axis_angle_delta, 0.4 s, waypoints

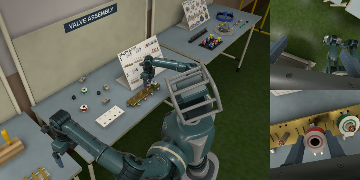R 465 -443 898, -1 1 -100, -23 -97 0, 43. L 395 427 1188, 0 0 -100, 0 -100 0, 110. Base. Camera -115 796 2039, 36 -66 -66, -88 -48 0

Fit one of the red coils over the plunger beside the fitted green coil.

right position: 0.0 0.0 -1.0; rotation: -0.95 0.06 -0.30 0.1; gripper: 3.8
left position: 0.0 0.0 0.0
base: 0.0 0.0 0.0
